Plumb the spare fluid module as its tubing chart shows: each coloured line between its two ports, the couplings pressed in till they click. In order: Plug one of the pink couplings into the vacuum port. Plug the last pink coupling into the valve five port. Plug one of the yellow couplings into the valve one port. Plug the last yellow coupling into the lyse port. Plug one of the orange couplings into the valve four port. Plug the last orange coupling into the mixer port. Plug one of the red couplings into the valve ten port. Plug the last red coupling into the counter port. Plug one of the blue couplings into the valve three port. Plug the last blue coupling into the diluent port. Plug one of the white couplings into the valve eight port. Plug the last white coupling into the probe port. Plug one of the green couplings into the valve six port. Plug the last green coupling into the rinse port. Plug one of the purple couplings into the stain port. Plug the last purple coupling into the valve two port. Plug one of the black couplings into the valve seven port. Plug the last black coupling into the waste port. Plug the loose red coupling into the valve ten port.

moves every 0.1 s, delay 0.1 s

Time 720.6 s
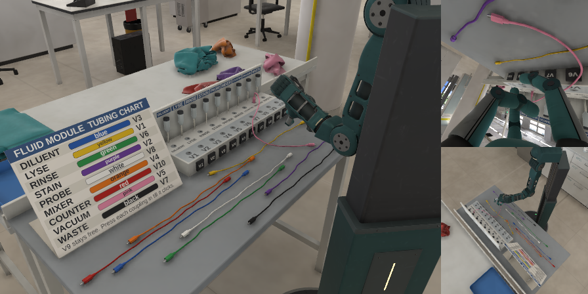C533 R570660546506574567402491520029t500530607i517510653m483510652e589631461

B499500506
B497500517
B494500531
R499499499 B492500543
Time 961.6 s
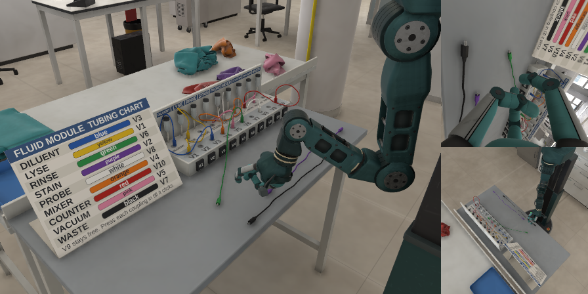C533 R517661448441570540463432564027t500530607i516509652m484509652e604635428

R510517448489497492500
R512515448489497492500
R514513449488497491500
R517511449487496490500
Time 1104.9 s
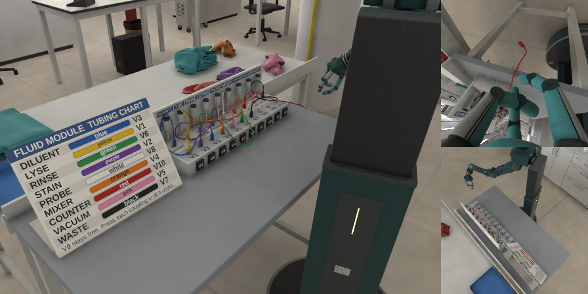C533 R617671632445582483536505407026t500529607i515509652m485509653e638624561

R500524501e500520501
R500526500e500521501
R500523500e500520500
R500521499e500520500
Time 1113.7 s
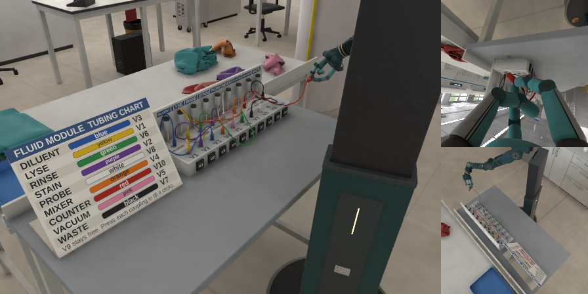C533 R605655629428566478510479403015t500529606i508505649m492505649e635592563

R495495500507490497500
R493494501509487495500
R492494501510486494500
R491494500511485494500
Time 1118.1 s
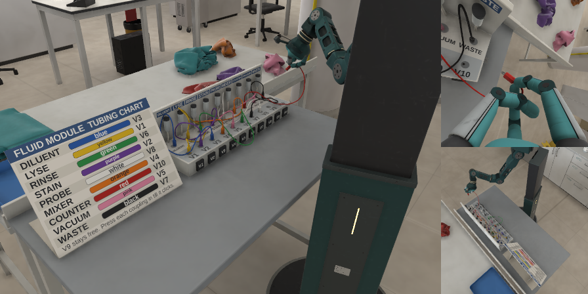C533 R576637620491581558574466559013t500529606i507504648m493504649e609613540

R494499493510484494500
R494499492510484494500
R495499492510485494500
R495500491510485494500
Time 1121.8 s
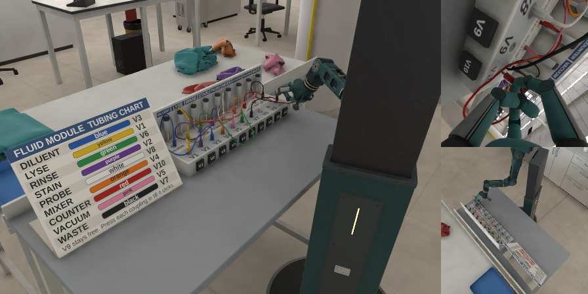C533 R563663602433543561468410529013t500529606i507504648m493504649e616625509

R498505505
R499504502
R501504498
hold
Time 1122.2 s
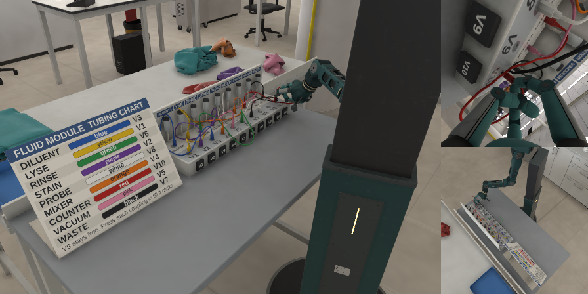C533 R563665604433543561468410528013t500529606i507504648m493504649e616625511

hold
hold
hold
R501506499
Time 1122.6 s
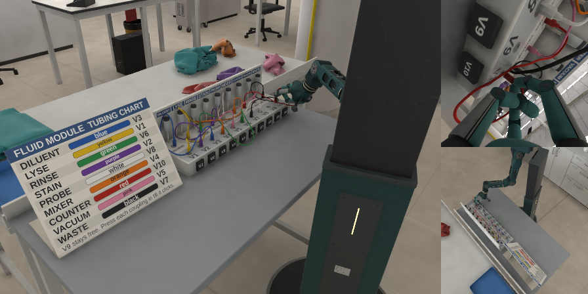C533 R563665604433543561468410528013t500529606i507504648m493504649e616625511

R501510499
R502513498
R502514497
R501512498
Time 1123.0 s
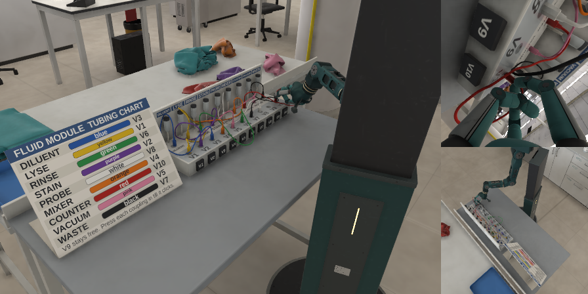C533 R563667604433542561468409528013t500529606i507504648m493504649e616625511

hold
R501508499
R501505499
hold
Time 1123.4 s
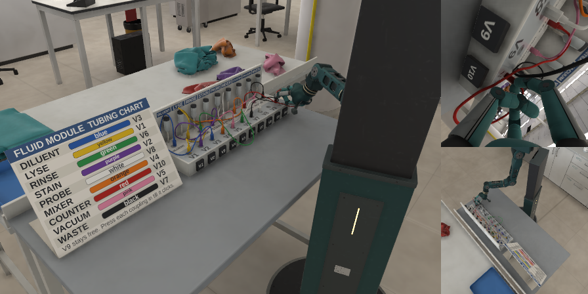C533 R563667603433541561469409527014t500529606i507504648m493504649e616625510

hold
R501505499
hold
R500504499
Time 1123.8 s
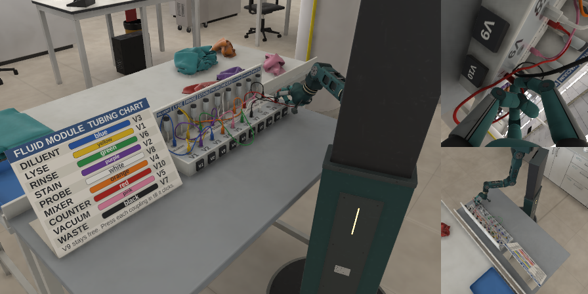C533 R563667603433542561468409528014t500529606i507504648m493504649e616625510

R500501500
R500497500
hold
R500497500
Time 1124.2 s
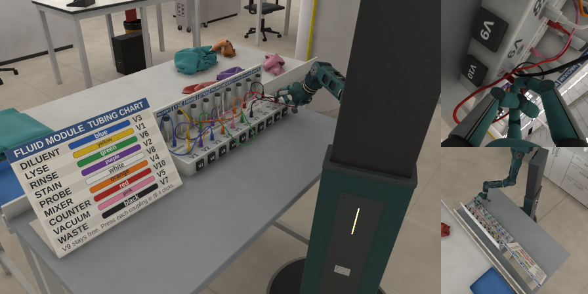C533 R563667603433544560468410529013t500529606i507504648m493504649e616625511

hold
hold
Rt500500501i501501499m498501499
Rt500500499i509505499m491505499
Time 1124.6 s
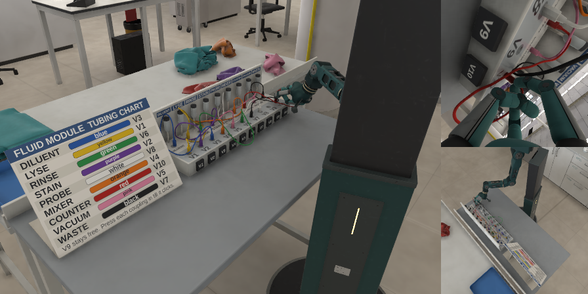C533 R563667603433544560467410529013t500529606i507504648m493504649e616625511

hold
Ri510505499m490506499
Ri506504503m494504503
Ri502501504m498501504
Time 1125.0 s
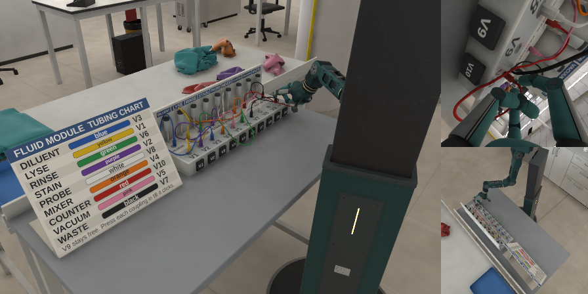C533 R563666603433543561468410529027t500529605i516509647m484509647e616625511

Rt500500501i498499503m502499503
Rt500500502i498499503m503499503
hold
hold
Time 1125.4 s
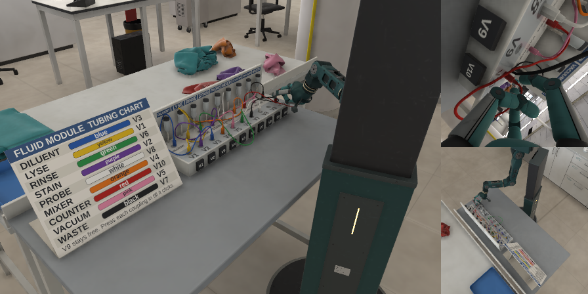C533 R563666603433543560468410529027t500530606i516509652m484509652e616625511

hold
R508494493
R517487485
R525478477
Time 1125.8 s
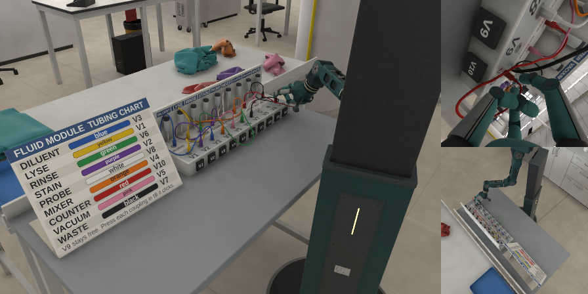C533 R565665601433543560468410529027t500530607i516509652m484509653e617625509

R527469475
R524459479
R517453485
R508454488501496500500
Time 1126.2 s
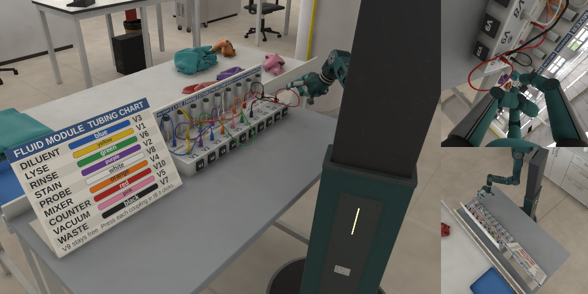C533 R576650592433543561468410529027t500529607i516509652m484509653e620626500

R503460487502492500500
R502474481503488500500
R502488474504484500500
R503497471505481500500
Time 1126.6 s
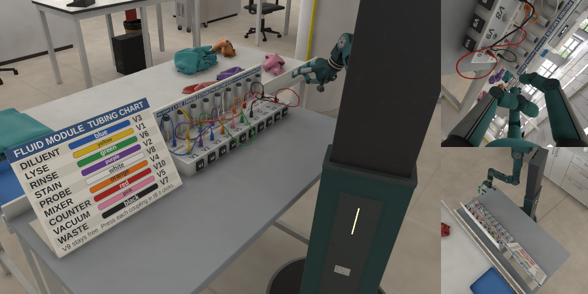C533 R577636585426542553464409522027t500530607i516509652m484509653e620626500

R503500470505480500500
R502502471505481501500
R501504472504481500500
R501506472504481500500
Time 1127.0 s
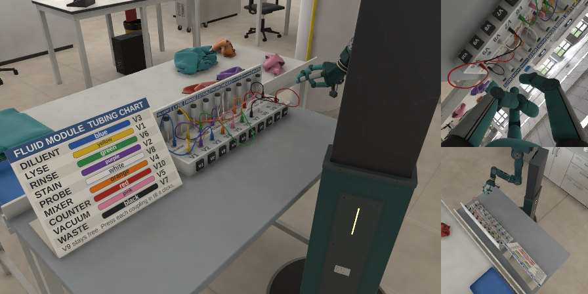C533 R578636571414538533461408504027t500529607i516509652m484509653e621626494

R501507472505481500500
R500509472505482500500
R500510472504482500500
R500511473504481500500
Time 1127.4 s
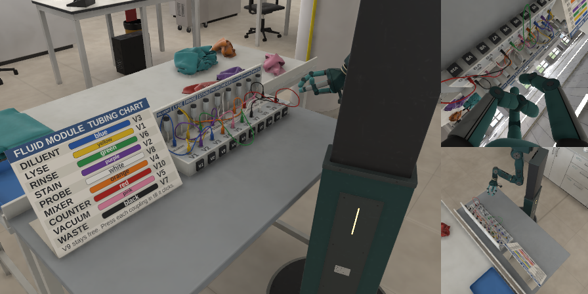C533 R578639559408537511461409487027t500529607i516509652m484509653e620626489

R499513474505481500500
R499513475505482500500
R500512476504483500500
R500510480503486500500
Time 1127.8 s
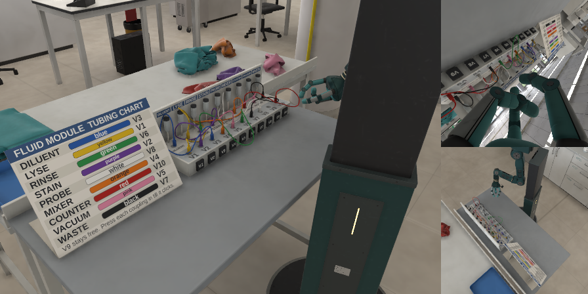C533 R578645547408537489467410471027t500530607i516509652m484509653e620626486

R499507485503489500500
R499504492
hold
hold
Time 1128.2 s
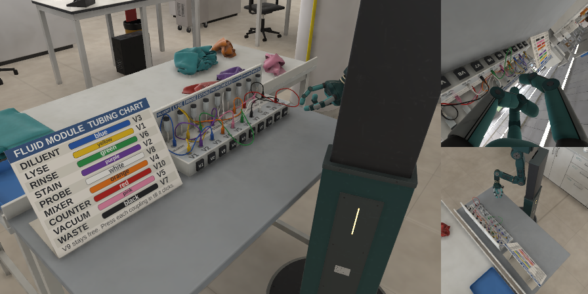C533 R577647541410538478472411464027t500529607i516509652m484509653e620625484

hold
hold
hold
hold
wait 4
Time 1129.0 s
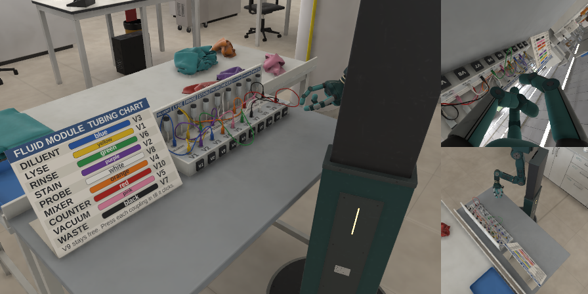C533 R577647542410538478471411464027t500529607i516509652m484509653e620625484

hold
hold
hold
hold
hold
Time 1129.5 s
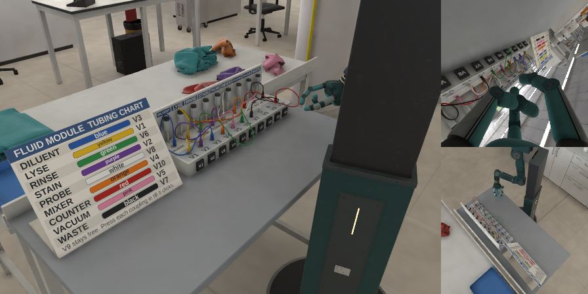C533 R577647541410538478471411464027t500529607i516509652m484509653e620625484

done
